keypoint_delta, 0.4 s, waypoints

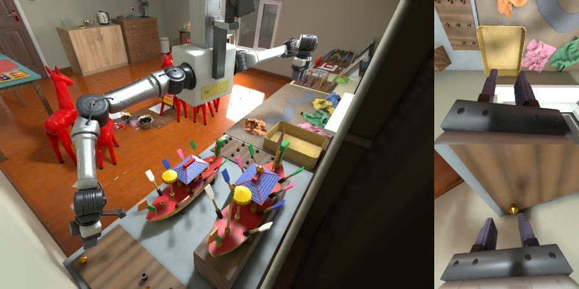R -413 710 356, -24 95 -19, 63 1 -77, 41. L 451 382 1101, 0 100 1, 72 0 70, 34. Base. Camera 1552, 3 62 79, 100 -4 0

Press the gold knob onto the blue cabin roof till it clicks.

R486547472494497496492496494 L500500500 B500500500
